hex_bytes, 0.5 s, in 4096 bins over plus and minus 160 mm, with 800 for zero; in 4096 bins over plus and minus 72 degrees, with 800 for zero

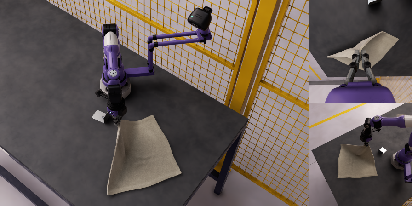R -124 1366 917, 0 100 0, 60 0 80, 4. Camera 1537, 2 80 60, 100 -2 0

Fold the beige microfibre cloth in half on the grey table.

71C8F16AA7FB7FE67CFFF
